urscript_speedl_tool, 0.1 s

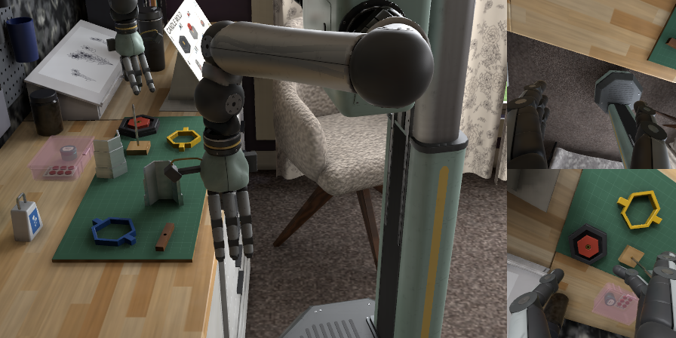R -363 679 1746, -1 100 0, 46 0 -89, 75, tips 0 -52 145, 23 98 133, 0 40 147, -23 102 130. L -65 626 932, 0 100 0, -17 0 99, 126, tips 0 76 145, 23 -74 147, 0 -74 147, -23 -74 147. Base. Camera 841, -2 49 87, 100 3 0

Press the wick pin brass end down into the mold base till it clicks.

speedl(in_tool([-0.028, 0.083, -0.048, 0.00, 0.00, 0.00]), a=5) # right
rq_move(139) # right
set_thumb([0.000, 0.022, 0.000]) # right
set_index([0.000, 0.000, 0.000]) # right
set_middle([0.000, -0.033, -0.002]) # right
set_ring([0.000, 0.000, 0.000]) # right
speedl(in_tool([0.000, 0.000, 0.000, 0.00, 0.00, 0.00]), a=5) # left
rq_move(0) # left
set_thumb([0.000, 0.000, 0.000]) # left
set_index([0.000, 0.000, 0.000]) # left
set_middle([0.000, 0.000, 0.000]) # left
set_ring([0.000, 0.000, 0.000]) # left
set_base([0.000, 0.000, 0.00])
